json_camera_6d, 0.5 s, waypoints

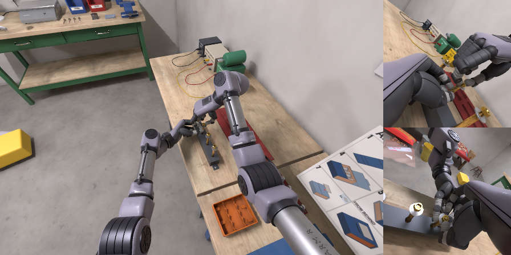R 47 -12 724, 0 62 79, -100 4 -3, 10, tips 16 29 108, 22 64 110, 5 43 74, -11 40 66, -27 38 60. L 40 7 742, 99 8 14, 2 78 -62, 3, tips 15 -39 124, 21 -57 125, 5 -57 125, -12 -43 56, -28 -41 51. Base. Head -16 52. Camera 1457, 0 -62 -78
{"right": {"position": [0.047, -0.012, 0.724], "rotation": [0.054, 0.784, -0.618, -0.999, 0.041, -0.035], "gripper": 0.010, "thumb": [0.016, 0.029, 0.108], "index": [0.022, 0.064, 0.110], "middle": [0.005, 0.043, 0.074], "ring": [-0.011, 0.040, 0.066], "little": [-0.027, 0.038, 0.060]}, "left": {"position": [0.040, 0.007, 0.742], "rotation": [0.159, -0.617, -0.771, 0.025, 0.783, -0.622], "gripper": 0.003, "thumb": [0.015, -0.039, 0.124], "index": [0.021, -0.057, 0.125], "middle": [0.005, -0.057, 0.125], "ring": [-0.012, -0.043, 0.056], "little": [-0.028, -0.041, 0.051]}, "base": [0.000, 0.000, 0.000], "head": [-0.273, 0.902]}

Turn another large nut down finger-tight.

{"right": {"position": [0.048, -0.011, 0.723], "rotation": [0.051, 0.782, -0.622, -0.999, 0.039, -0.034], "gripper": 0.003, "thumb": [0.016, 0.033, 0.108], "index": [0.022, 0.058, 0.110], "middle": [0.005, 0.044, 0.074], "ring": [-0.011, 0.040, 0.065], "little": [-0.027, 0.038, 0.060]}, "left": {"position": [0.042, 0.008, 0.742], "rotation": [0.158, -0.617, -0.771, 0.023, 0.783, -0.622], "gripper": 0.000, "thumb": [0.017, -0.051, 0.120], "index": [0.020, -0.046, 0.121], "middle": [0.005, -0.054, 0.124], "ring": [-0.012, -0.043, 0.056], "little": [-0.028, -0.041, 0.051]}, "base": [0.000, 0.000, 0.000], "head": [-0.274, 0.902]}
